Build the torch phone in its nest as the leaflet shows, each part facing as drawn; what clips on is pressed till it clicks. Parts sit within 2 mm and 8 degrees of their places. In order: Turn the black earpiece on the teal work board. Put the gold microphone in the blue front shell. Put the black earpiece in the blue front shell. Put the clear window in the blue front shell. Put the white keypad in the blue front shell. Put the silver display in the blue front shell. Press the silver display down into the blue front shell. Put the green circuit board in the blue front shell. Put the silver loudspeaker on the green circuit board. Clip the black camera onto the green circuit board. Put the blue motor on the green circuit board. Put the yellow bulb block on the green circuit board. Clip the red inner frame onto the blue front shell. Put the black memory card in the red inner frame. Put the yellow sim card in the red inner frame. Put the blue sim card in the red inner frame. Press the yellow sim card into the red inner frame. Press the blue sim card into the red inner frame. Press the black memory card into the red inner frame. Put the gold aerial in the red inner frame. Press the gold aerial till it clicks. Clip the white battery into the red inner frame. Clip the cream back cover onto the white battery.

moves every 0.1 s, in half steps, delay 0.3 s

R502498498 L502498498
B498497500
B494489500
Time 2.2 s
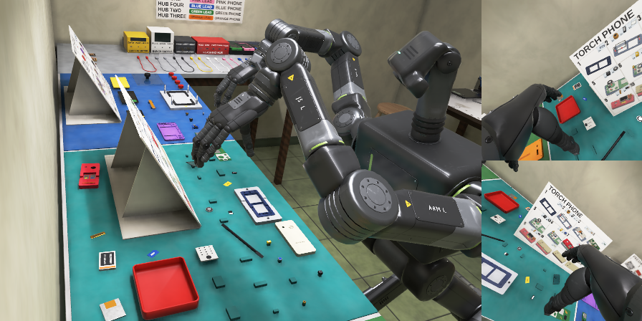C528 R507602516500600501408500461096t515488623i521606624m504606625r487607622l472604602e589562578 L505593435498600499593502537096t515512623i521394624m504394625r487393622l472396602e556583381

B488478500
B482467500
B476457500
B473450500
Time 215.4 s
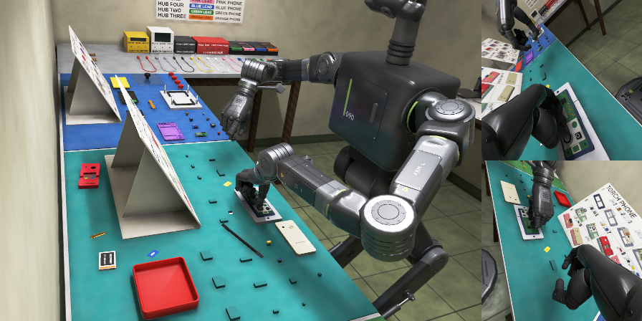C528 R509638536499600500454500411011t517528607i517566608m506543574r490540566l479539559e547600631 L528655482499600503536503407001t517465605i519442606m507456574r490460565l479461559e580604399

Lm500500497r500499498l500499498
hold
hold
L502498496
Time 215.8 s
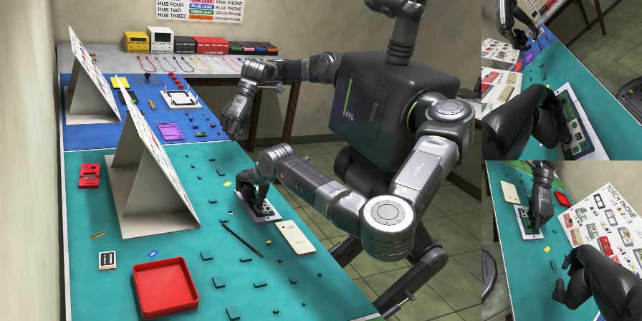C528 R509638536499600500454500411011t517528607i517566608m506543574r490540566l479539559e547600631 L528655482498600503536503407000t517464604i519443605m507456570r490460562l479461556e580605399

L502496494
L502488494t501499501i500500501
L503478497t500501502i499498502m500500506r500501505l500501504
L501500498i500498501
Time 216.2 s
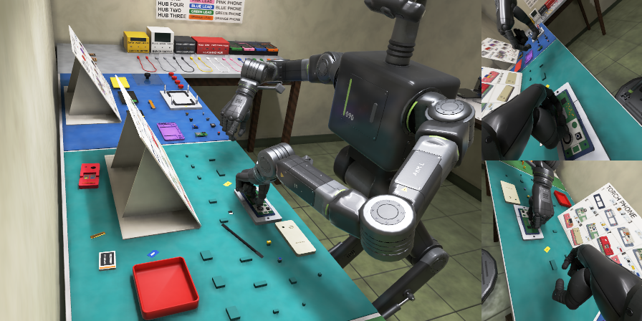C528 R509638536499600500454500411011t517528607i517566608m506543574r490540566l478539559e547600631 L528655482499600502536503407000t517464605i519443606m507456568r490459561l479460555e580605399

Lt500501501l500501504
L501510498
hold
hold
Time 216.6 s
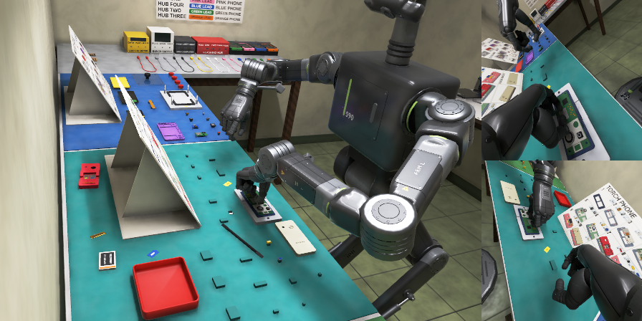C528 R509638536499600500455500411011t517528607i517566608m506543574r490540566l479539559e547600631 L528655481499600502536502407001t518465607i518441608m507456574r490460565l479461559e580604399

L503490499t500502500i499499501
L503482499t500504500i499496501
L501476498i499497500
L501476498
L501480498
L502484494
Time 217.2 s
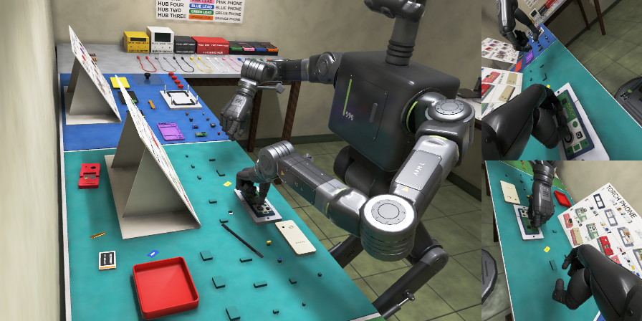C528 R509638536499600500454500411011t517528607i517566608m506543574r490540566l479539559e547600631 L528654481499600502536502407002t518466606i518440608m507456574r490460566l479461560e580604399

L507488468500492500500
L516490437500484500500
L521492420501480498500
L523494416501480498500
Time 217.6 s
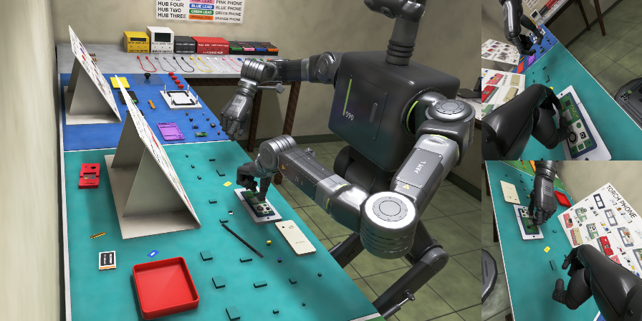C528 R509638536499600500454500411011t517528607i517566608m506543574r490540566l479539559e547600631 L528650481499600502536502407007t518469606i518437608m507456574r490460566l479461560e579602398

L520498417500478500500
L519502419500476500500
L518504418500476500500
L518506418500476500500e571478472
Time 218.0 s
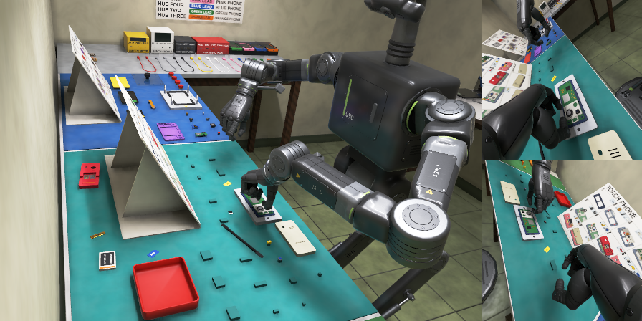C528 R509638536499600500455500411011t517528607i517566608m506543574r490540566l479539559e547600631 L532648467499600502547502412007t518469606i518437608m507456574r490460566l479461560e591600390

L518506418500474500500
L518504418500474500500
L518504418500474500500
L519506419500478500500
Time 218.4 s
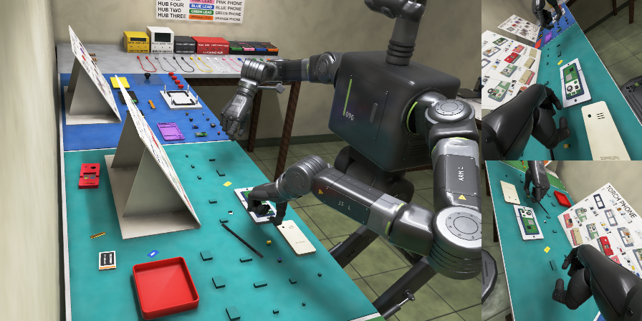C528 R509638536499600500454500411011t517528607i517566608m506543574r490540566l479539559e547600631 L536649451499600502561502421007t518469606i518437608m507456574r490460566l479461560e605597383

L521518424500486500500
L522528433
L516524457
hold
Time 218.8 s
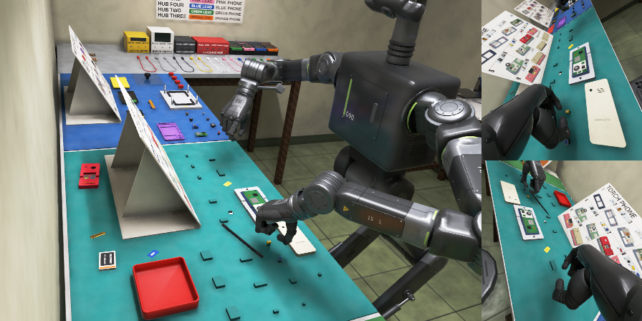C528 R509638536499600500454500411011t517528607i517566608m506543574r490540566l479539559e547600631 L540650436498600502574503433007t518469606i518437608m507456574r490460566l479461560e619593380

hold
hold
hold
hold
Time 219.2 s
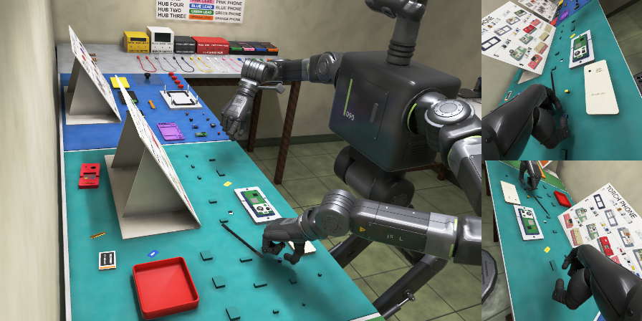C528 R509638536499600500454500411011t517528607i517566608m506543574r490540566l479539559e547600631 L543654426498600502576503435007t518469606i518437608m507456574r490460566l479461560e626591379

hold
L499500502
hold
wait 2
L498502499
